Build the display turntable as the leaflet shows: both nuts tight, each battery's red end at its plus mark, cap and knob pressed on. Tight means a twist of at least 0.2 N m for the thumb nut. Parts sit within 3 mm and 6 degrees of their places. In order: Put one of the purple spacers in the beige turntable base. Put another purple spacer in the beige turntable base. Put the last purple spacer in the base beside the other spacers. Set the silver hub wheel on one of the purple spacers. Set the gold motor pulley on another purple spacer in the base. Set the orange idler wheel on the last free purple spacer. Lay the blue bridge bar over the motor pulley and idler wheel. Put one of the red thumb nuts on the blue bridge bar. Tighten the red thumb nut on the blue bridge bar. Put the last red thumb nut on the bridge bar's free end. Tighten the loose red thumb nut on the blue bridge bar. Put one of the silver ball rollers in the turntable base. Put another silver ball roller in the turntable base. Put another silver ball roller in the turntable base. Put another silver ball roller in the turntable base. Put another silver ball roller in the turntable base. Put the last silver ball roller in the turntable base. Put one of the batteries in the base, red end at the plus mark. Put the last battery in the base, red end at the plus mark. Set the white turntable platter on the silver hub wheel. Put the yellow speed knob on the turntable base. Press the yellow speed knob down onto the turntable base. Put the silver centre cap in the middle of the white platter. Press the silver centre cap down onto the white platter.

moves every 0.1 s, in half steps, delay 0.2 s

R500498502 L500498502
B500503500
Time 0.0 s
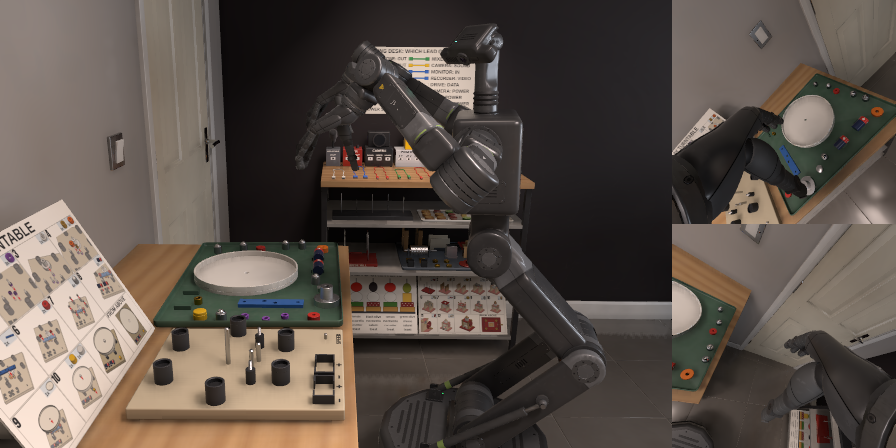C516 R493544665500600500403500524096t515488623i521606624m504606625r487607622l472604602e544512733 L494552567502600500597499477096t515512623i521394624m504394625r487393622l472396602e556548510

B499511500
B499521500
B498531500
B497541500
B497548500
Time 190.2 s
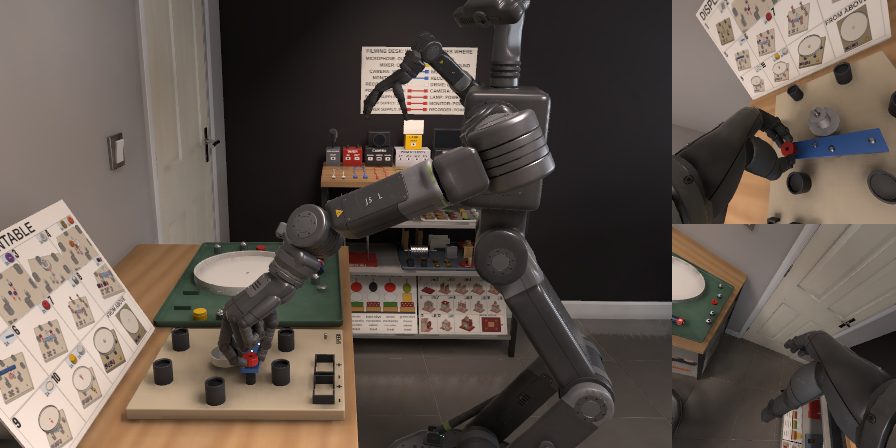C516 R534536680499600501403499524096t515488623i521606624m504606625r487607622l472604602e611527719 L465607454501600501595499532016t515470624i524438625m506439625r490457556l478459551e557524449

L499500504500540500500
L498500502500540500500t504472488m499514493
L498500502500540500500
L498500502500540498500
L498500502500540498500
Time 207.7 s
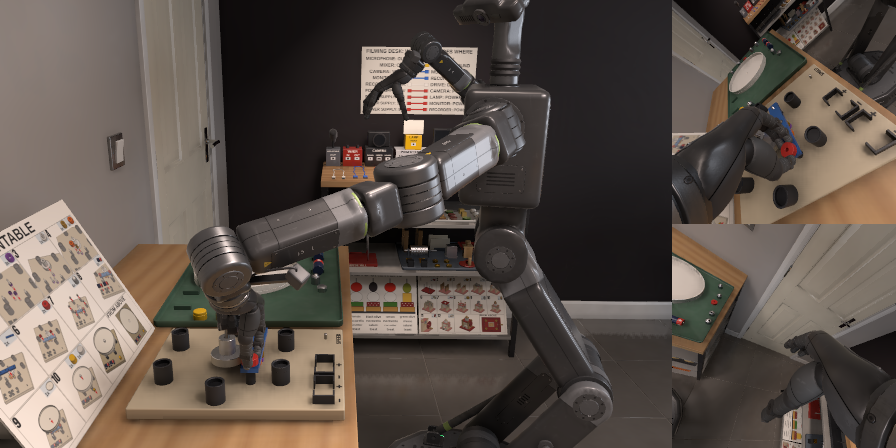C516 R534536680499600501403499524096t515488623i521606624m504606625r487607622l472604602e612526719 L464607454500600499490499400016t515471624i523439625m506440625r490457556l478458551e522543466

L500500502
L500500502500502500500
hold
hold
Lt503475491i498512495m499510495
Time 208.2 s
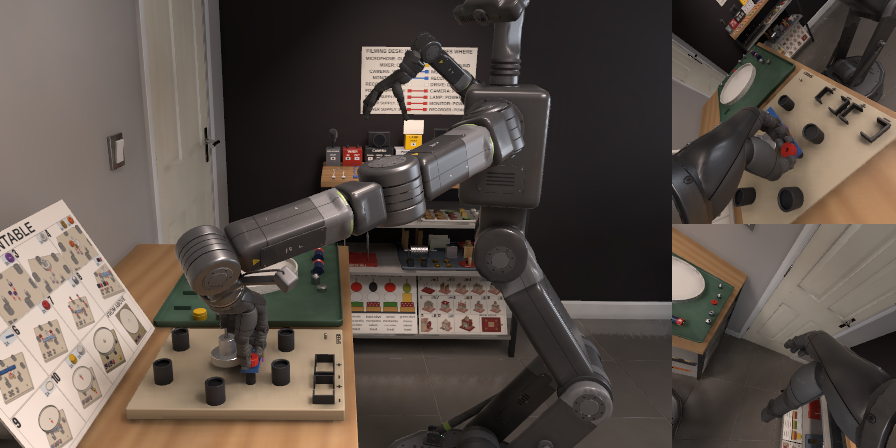C516 R534536680500600501403499524096t515488623i521606624m504606625r487607622l472604602e612526719 L464607454500600499482499402016t515471624i524440625m506440625r490457556l478458551e519543469

Lt501490498i499505499m500504499
Lt500501500i500499500m500499500
Lt500501500
L498500500t500501500i500498500m500498500
Lt500501500i500498500m500497500
Lt500504500i500494500m500494500r500501501l500500501
L500498502t500509500i500487500m500489500r500502504l500501503
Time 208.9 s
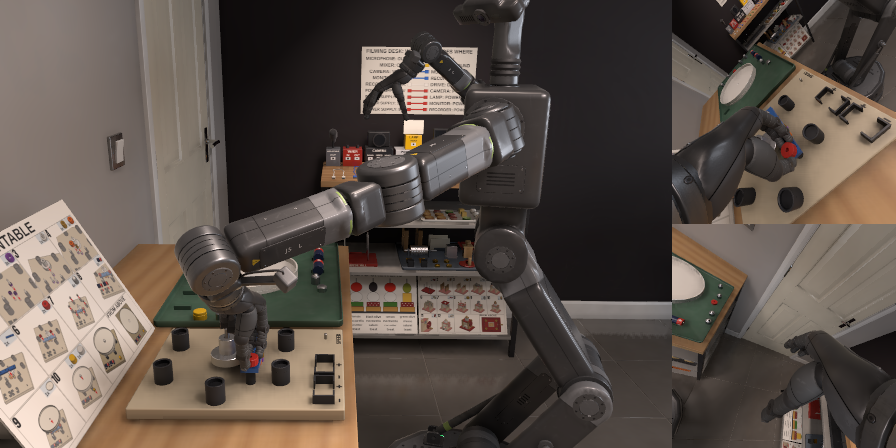C516 R534536680500600500403499524096t515488623i521606624m504606625r487607622l472604602e612526719 L464607454500600499482499402022t515474624i524437625m506437625r490457556l478458551e518543469

Lt500507500i499490500r500501503l501503504
Lt500503500r500502506l500501504
Lm500498500r500501504l500500502
Lr500500504l500500502
Lr500500502
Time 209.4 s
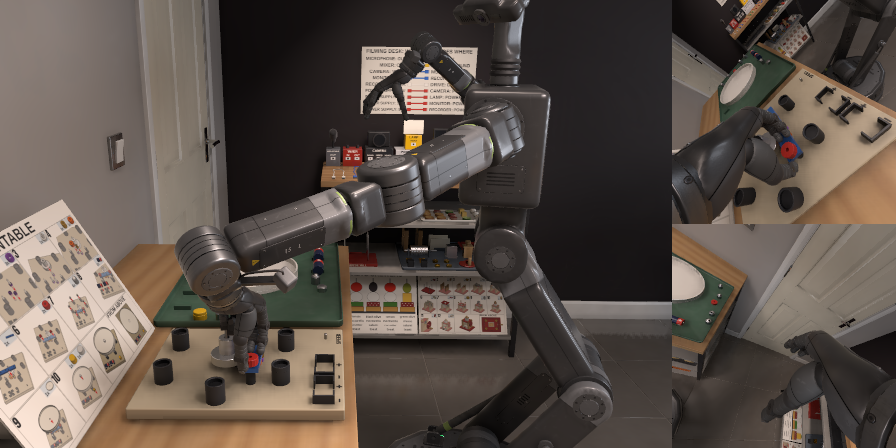C516 R534536680500600500403499524096t515488623i521606624m504606625r487607622l472604602e612526719 L464607454500600499482499402040t515481624i523426625m506426625r490459562l478460555e519543469

Lr500500502l501500502
Lr500500502
Lr500500502l500500502
hold
L498498500500488500500
L498496500500474500500l501500501
L500496500500458500500
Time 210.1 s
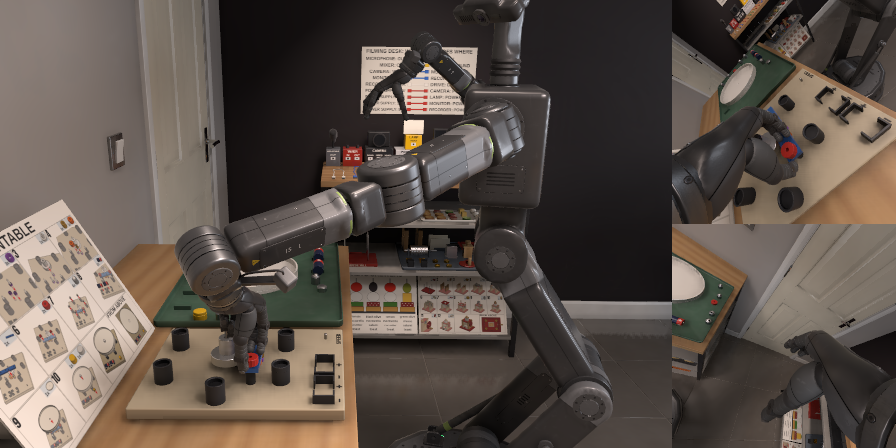C516 R534536680500600500403499524096t515488623i521606624m504606625r487607622l472604602e612526718 L464607454500600499485499401040t515481624i523426625m506426625r490459566l478461559e519543468

L502494500500444500500e573476444
L502494500500436500500
L502496502500434500500
L500496502500434502500
L498496502500434502500
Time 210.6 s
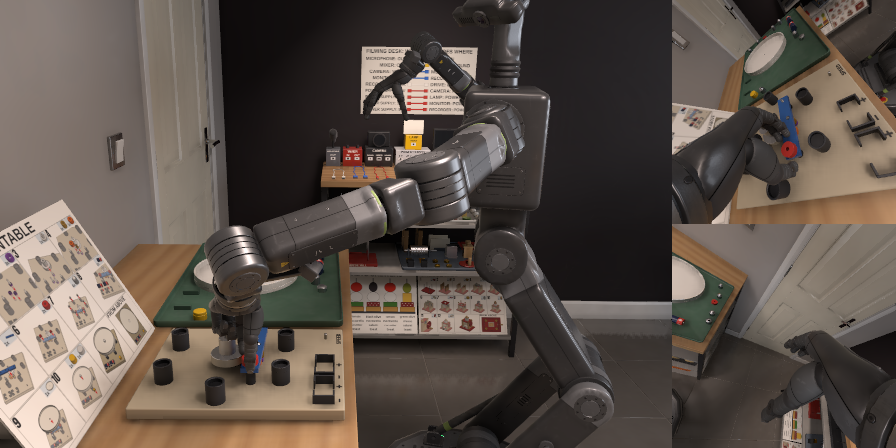C516 R534536680500600501403499524096t515488623i521606624m504606625r487607622l472604602e611527719 L464607454502600499533498406040t515481624i523426625m506426625r490459566l479461559e536538456

L498498502500432502500
L501498504500434502500
L500498502500434500500
L498496500500436500500
L498498500500436500500
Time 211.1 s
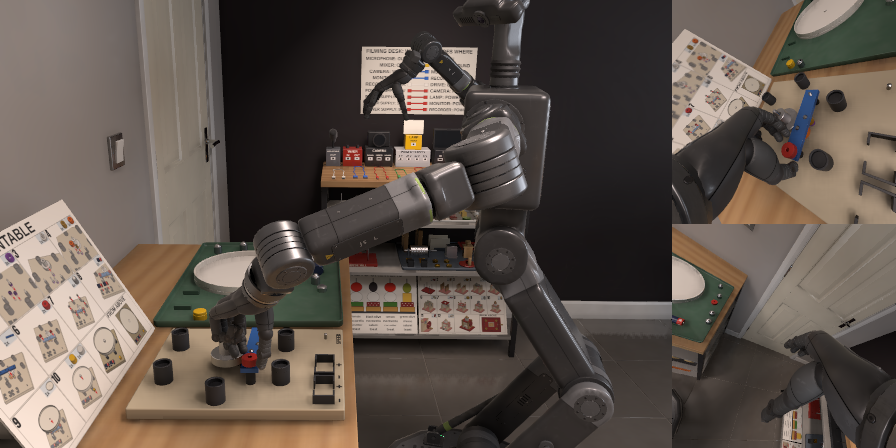C516 R534536680499600501403499524096t515488623i521606624m504606625r487607622l472604602e611527719 L464607454502600499580498440040t515481624i523426625m506426625r490459566l479461559e551530450

L500498502500438500500
L500498502500442502500
L498498502500446502500
L498500502500448500500
L498500502500448500500
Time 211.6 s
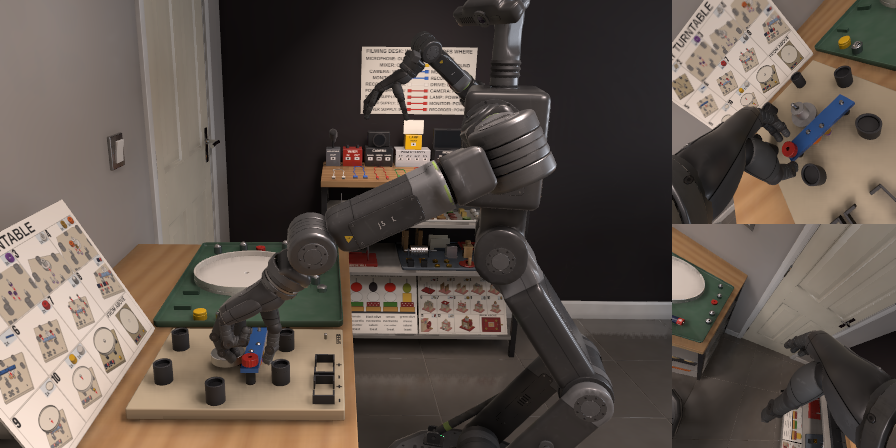C516 R534536680499600501403499524096t515488623i521606624m504606625r487607622l472604602e611527719 L465607454501600501599499490040t515481624i523426625m506426625r490459566l479461559e558524449

L498500500500446500500
L498498500500442500500
L498498500500438500500
L498498502500434500500
L498498500498434500500
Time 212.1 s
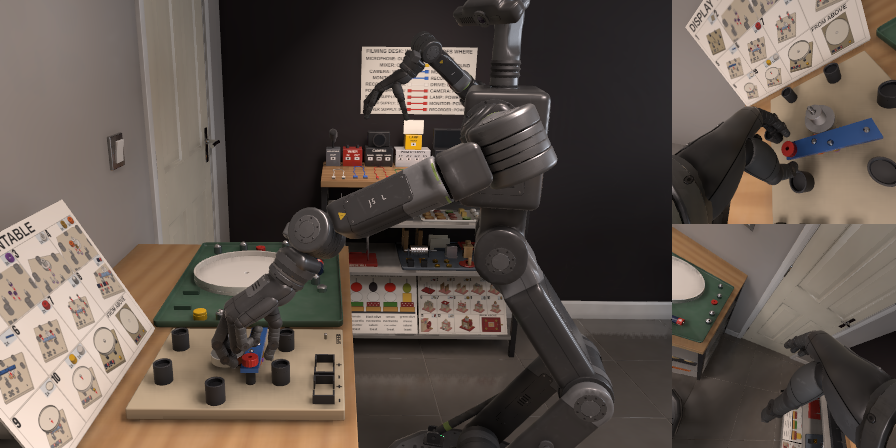C516 R534536680499600501403499524096t515488623i521606624m504606625r487607622l472604602e611527719 L465607454501600502592498538040t515481624i523426625m506426625r490459566l479461559e557524449

L496498501498434500500
L496498501500434500500
L498500502500434500500
L500500502500432498500
L498500502500434498500
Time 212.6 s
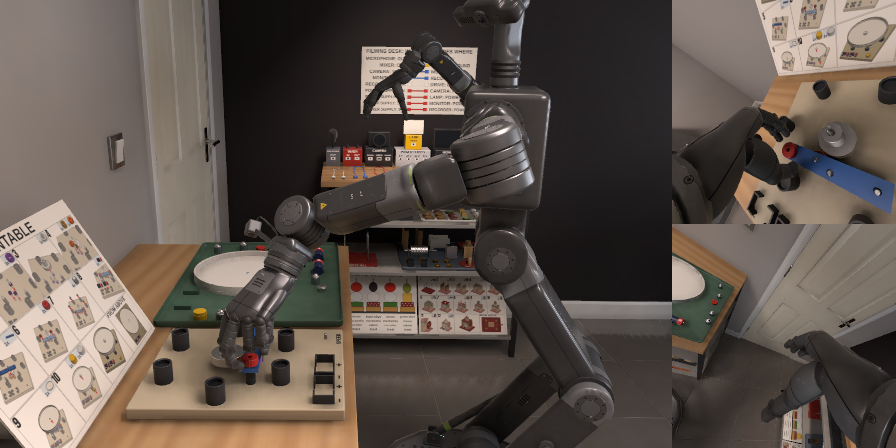C516 R534536680499600501403499524096t515488623i521606624m504606625r487607622l472604602e611527719 L465606454499600502555499583040t515481624i523426625m506426625r490459566l479461559e549531451

L498500502500434498500e451530519
L498500502500434500500
L498498502500436500500
L500502502500434498500
L500500502500436498500
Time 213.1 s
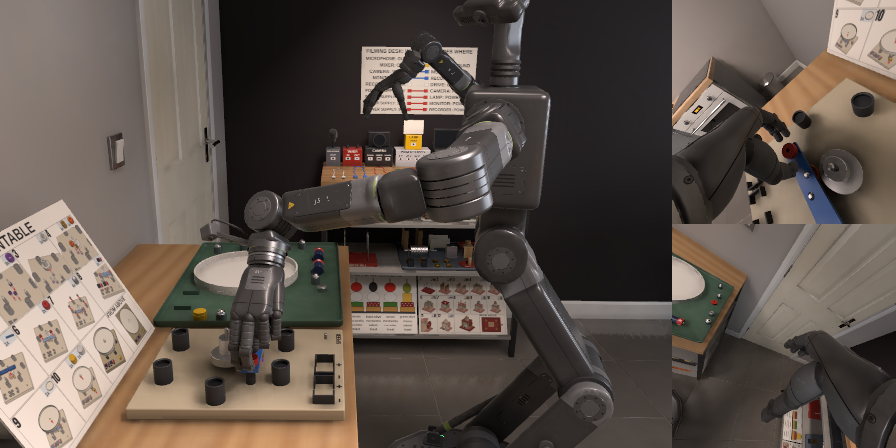C516 R534536680499600500403499524096t515488623i521606624m504606625r487607622l472604602e611527719 L464607455499600501499499600040t515481624i523426625m506426625r490459566l479461559e537539456

L500500502500436500500
L500498502500436500500
L500498502500434500500
L500498502500434498500
L500500502500436498500
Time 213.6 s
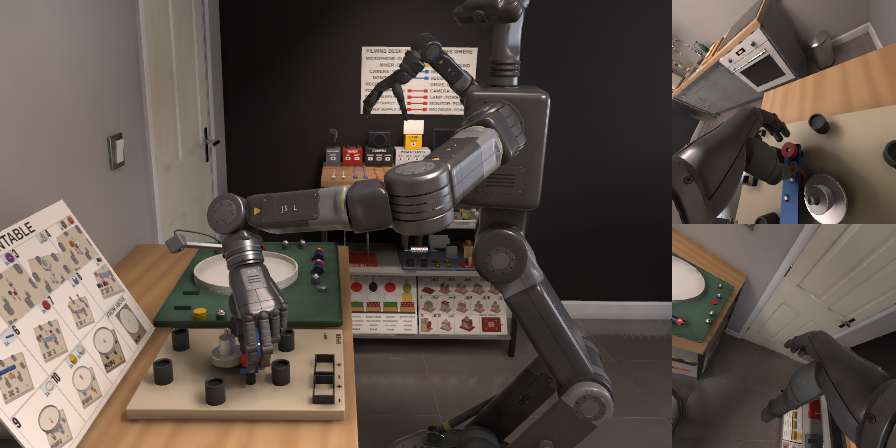C516 R534536680499600500403499524096t515488623i521606624m504606625r487607622l472604602e611527719 L464607455498600501443498582040t515481624i523426625m506426625r490459566l479461559e526545463

L500500502500436500500e463504531
L500500500500446500500e468490524
L500500500500458500500
L500500502500476500500
L500498502500490500500e495494505
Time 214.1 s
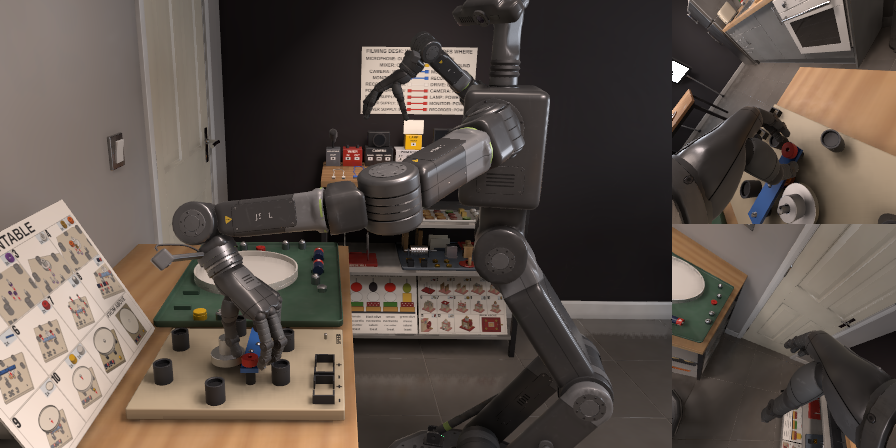C516 R534536680500600501403500524096t515488623i521606624m504606625r487607622l472604602e611527719 L464607455499600500410499544040t515481624i523426625m506426625r490459566l479461559e518546470

L500498500
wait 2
Lt500498500i500501500m500501500
Lt500495500i500505500m500505500
Lt500495500
Lt500495500i500505500m500505500
